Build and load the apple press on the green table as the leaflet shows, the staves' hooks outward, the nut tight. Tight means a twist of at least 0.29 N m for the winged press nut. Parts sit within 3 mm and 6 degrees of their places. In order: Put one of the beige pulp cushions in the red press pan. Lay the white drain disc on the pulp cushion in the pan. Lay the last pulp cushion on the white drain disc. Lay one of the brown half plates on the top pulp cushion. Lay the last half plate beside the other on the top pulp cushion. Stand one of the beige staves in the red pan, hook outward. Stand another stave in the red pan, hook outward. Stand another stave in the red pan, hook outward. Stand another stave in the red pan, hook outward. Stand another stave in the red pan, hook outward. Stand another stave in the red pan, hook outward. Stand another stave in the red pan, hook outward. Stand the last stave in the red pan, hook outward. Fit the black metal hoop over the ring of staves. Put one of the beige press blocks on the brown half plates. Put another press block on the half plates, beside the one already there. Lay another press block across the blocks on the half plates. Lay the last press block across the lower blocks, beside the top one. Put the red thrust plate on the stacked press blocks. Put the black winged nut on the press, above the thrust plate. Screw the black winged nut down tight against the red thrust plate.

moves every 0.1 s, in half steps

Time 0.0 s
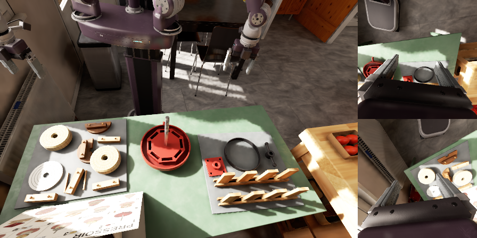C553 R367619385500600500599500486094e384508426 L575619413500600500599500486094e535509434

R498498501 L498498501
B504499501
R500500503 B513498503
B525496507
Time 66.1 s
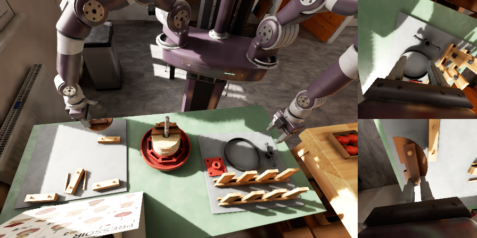C553 R412669364499600499517500402019e442554387 L616654349500600500527500404056e615527352

R569446455
R576450452500502497500
R576450452499502498500
R576452455499502498500
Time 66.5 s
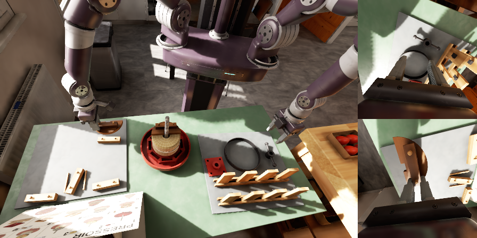C553 R428658354499600500516500401019e453542380 L616654349500600500527500404056e615527352

R579456458
R580458459500502497500
R584464459
R587468459499502498500
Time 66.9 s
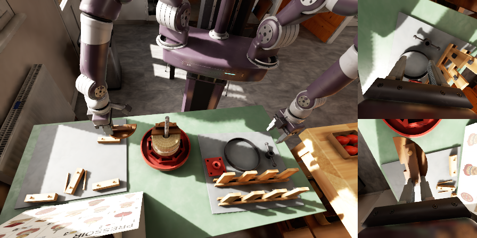C553 R446650344499600500514500401019e465534376 L616654349500600500527500404056e615527352

R588468461499504498500
R591468464
R592476465
R594484469500502497500
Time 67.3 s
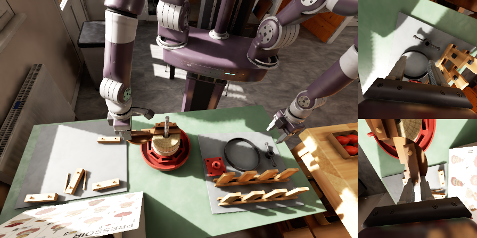C553 R466644336499600500513500401019e479529372 L616654349500600500527500404056e615527352

R597492472
R597500479499502498500
R587508489
R572512503
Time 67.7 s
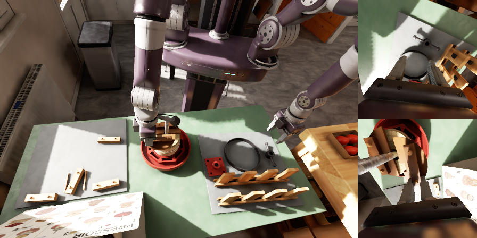C553 R484644331499600499511500401019e491528369 L617654349500600500527500404056e615527352

R546516521
R521518531
R506514531
R498508524
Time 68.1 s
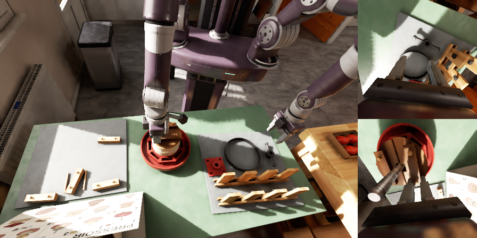C553 R490648337500600499511499401019e494529369 L617654349500600500527500404056e615527352

R497504512
hold
hold
hold
hold
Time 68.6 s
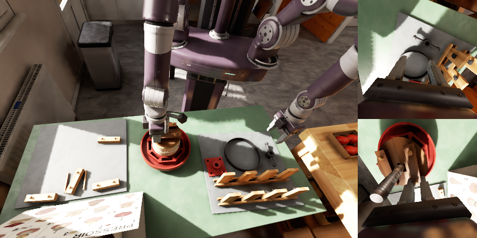C553 R490649338500600499511499401019e494529369 L617654349500600500527500404056e615527352

hold
hold
R497498502
hold
R500498503500502500500
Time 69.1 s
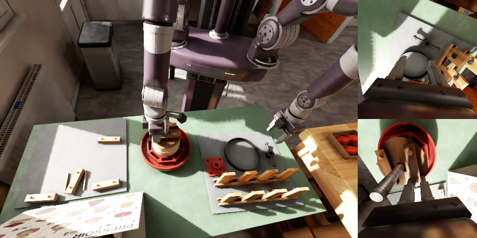C553 R490649338500600499511499401019e494529369 L617654349500600500527500404056e615527352

R500498503
hold
R500502503
R502508506
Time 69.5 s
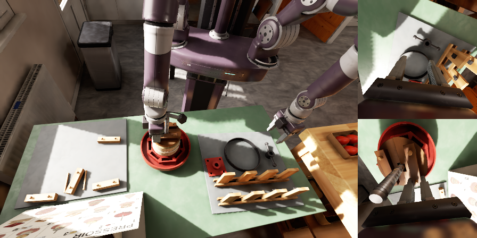C553 R490649338499600500510500401019e494530369 L617654349500600500527500404056e615527352

R502510506
R501508504
R501504502
hold
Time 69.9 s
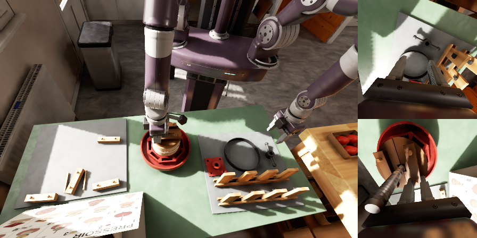C553 R491652338499600499510500401019e494531368 L617654349500600500527500404056e615527352

R500500503
hold
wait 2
R497500502
R498502504
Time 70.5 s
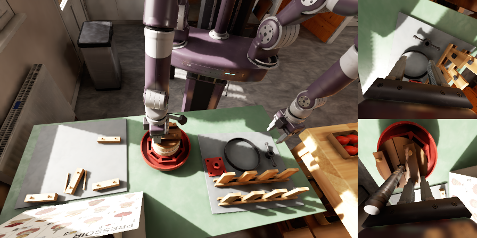C553 R490652338499600499510500401019e494531368 L617654349500600500527500404056e615527352

R498504504
R500506503500500500515
R500502503500500500508
hold
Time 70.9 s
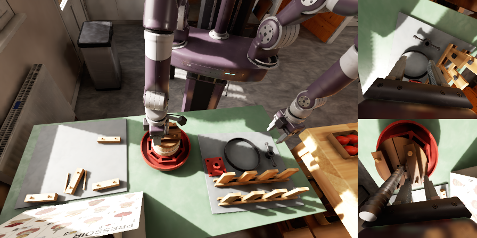C553 R490653339499600500510500401027e494532368 L617654349500600500527500404056e615527352

R498498501
hold
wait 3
R500476503 L504496485500488500506
R496456505 L507494467500472500500
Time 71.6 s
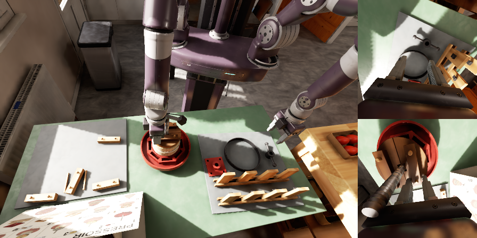C553 R490651339499600499510499401027e494531369 L617653348500600500531500405062e615526352

R488460511 L514492452500460500500
R477474520500500500540 L517488439498452501500
R460488540500500500540 L518488434500448500500
R445504560502500499534 L518488434500446500500
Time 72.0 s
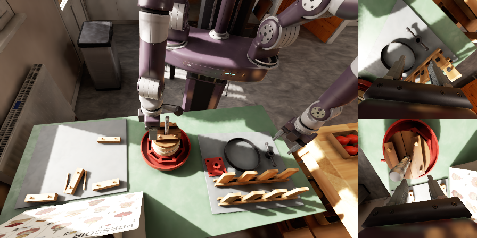C553 R487645342499600499511499401051e491525374 L620652337499600500558500418062e615526348

R438514570 L518486431499446498500
R438520577 L516486432499446498500
R442524579 L516486432497444500500
R446526578 L518488431498444501500
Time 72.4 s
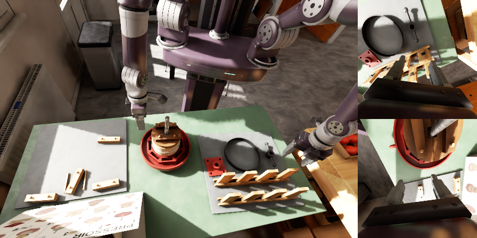C553 R474649357501600499511499401070e480525379 L624649321500600500586500449062e615527345

R452526579 L519492433500446500500
R455526582e457520540 L519498435499448498500e503512488
R455524587e464522558 L518508441497450500500e503514488
R455520589e466520564 L515518451498456501500e508518487
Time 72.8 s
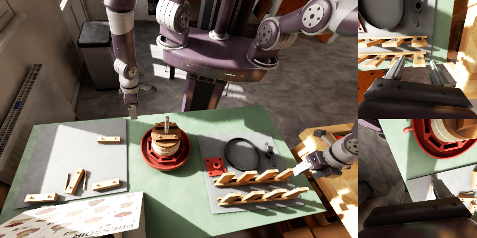C553 R462655377500600499511499401070e470530388 L628649304500600500600500493062e616533340

R451516588 L512528466500470500500
R449516584e459516561 L505538481499484498500e502524486
R453518574 L501532492
R456516561e472518549 L502522499e501512494
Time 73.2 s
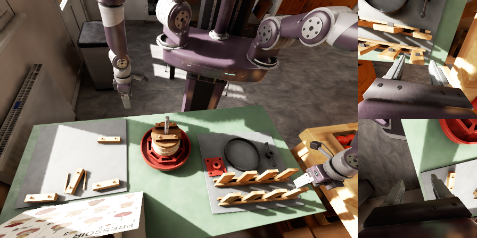C553 R452659394500600500510500401070e462533401 L630656299500600500600500509062e617541335

R465510547
R474506535 L502502503500500500500
R485502519
hold
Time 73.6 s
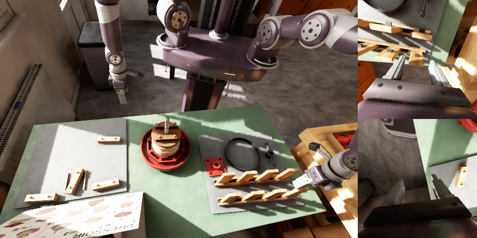C553 R446661402500600499511499401070e459535408 L630658299500600500600500509062e618542335

R500500503
hold
L500500503
L500510503
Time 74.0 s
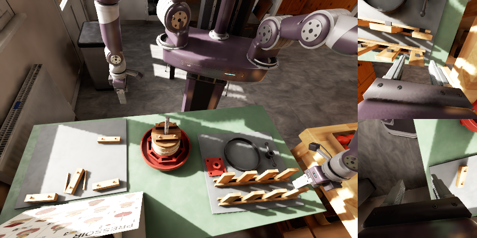C553 R446661402500600500510500401070e458535407 L630658299500600500600500509062e618542335

L501522504
L501526504
L500526503
L500520503
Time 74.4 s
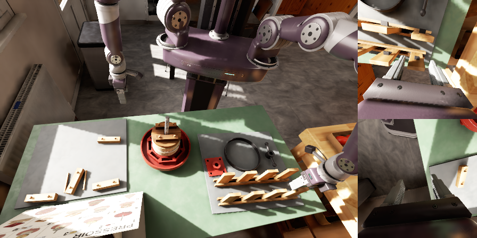C553 R446661402500600500511500401070e458535407 L630664299500600500600500509062e618547333

L498512501
hold
hold
L501498502
